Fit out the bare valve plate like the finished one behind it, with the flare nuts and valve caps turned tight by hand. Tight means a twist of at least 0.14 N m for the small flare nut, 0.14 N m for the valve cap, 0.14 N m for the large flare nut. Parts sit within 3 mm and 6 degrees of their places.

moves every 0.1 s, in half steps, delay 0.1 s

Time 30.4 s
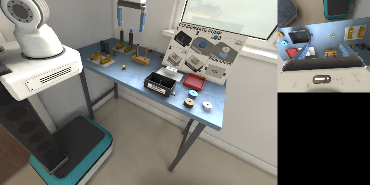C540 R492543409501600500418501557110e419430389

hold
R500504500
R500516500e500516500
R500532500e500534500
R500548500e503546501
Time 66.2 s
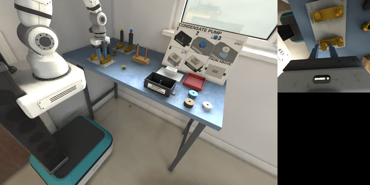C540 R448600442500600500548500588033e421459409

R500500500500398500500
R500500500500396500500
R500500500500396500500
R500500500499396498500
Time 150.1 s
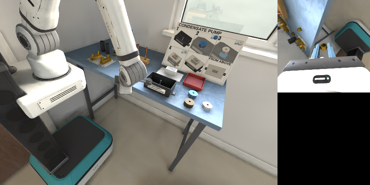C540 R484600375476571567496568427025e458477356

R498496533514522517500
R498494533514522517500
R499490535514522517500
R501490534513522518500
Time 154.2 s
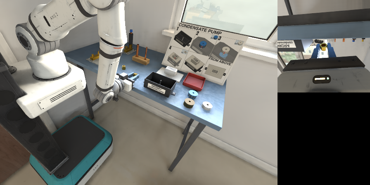C540 R504601399563503578422500563025e481508347

R502526499501502502500
R498514501
R500506500
hold
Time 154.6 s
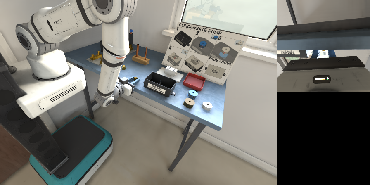C540 R504605399564503577423498564025e483512346

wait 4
R500500500
hold
R500502500
hold
R500502500
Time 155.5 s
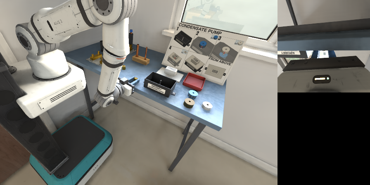C540 R505606399564503577423498564025e483513346

R499502498
R499502498
R500502500
hold
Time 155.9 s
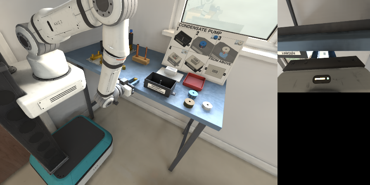C540 R504606399564503577423498564025e484513346

R498502501
R500502500
R500502500
R501502502
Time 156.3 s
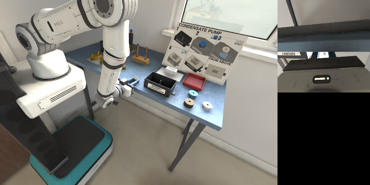C540 R504607399564503577423498564025e484514346

R500502500
hold
R500500500
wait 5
R500500500500500500505
hold
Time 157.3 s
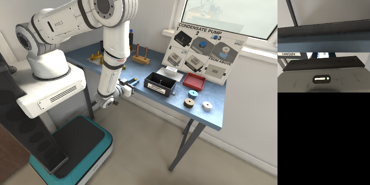C540 R504607399564503577423498564024e484514346

R500498500500500500511
hold
hold
hold
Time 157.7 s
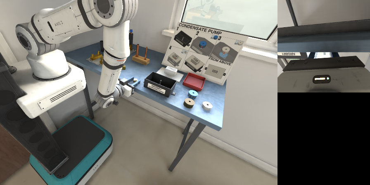C540 R504607399564503577423498564038e484514346

R498478497
R496456493
R492448498494494494500
R491456505489488485500
